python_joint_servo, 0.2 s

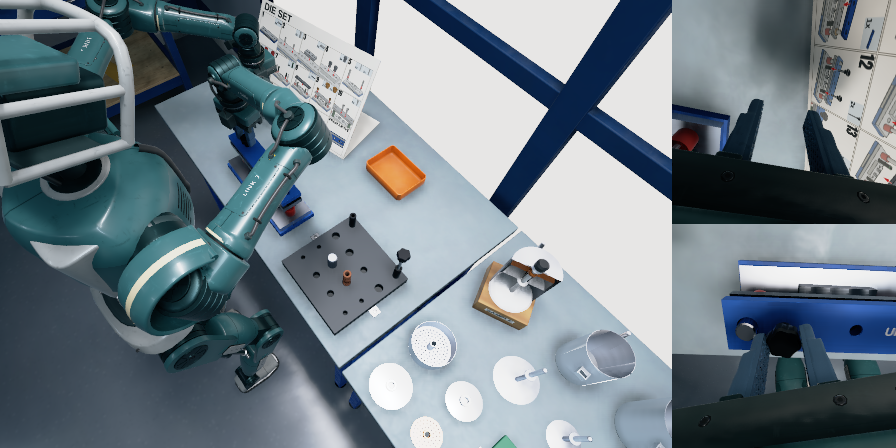R joints 104 -9 -105 83 -73 75 79, 375 129 1010, 0 0 -100, 15 -99 0, 30. L joints 98 45 -109 86 96 -77 -57, 521 264 968, 0 0 -100, 99 -11 0, 40. Torso joints 443. Base. Camera 74 -530 1808, 33 34 -88, 73 -68 1
right.servo_j([1.823, -0.158, -1.831, 1.446, -1.279, 1.315, 1.382])
right.gripper.move(0.030)
left.servo_j([1.708, 0.783, -1.910, 1.503, 1.683, -1.336, -0.994])
left.gripper.move(0.040)
torso.move(0.443)
base.move(0.000, 0.000, 0.000)

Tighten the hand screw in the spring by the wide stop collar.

right.servo_j([1.853, -0.165, -1.865, 1.447, -1.235, 1.276, 1.875])
right.gripper.move(0.000)
